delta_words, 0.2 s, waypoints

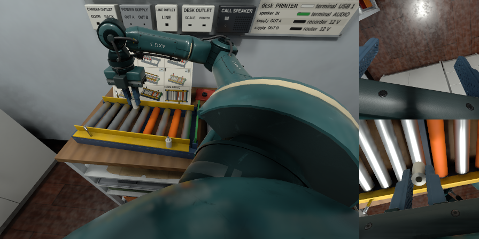R -165 294 389, 1 100 0, 99 -1 -15, 19. L -526 198 -134, 0 100 0, -57 0 -82, 110. Base. Head -56 45. Camera 455, 0 71 71, 100 0 0

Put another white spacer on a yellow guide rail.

R left 59 up 1 near 25 ccw 4 tipleft 1 close 10 L right 0 tipaway 0 B500500500 E501500
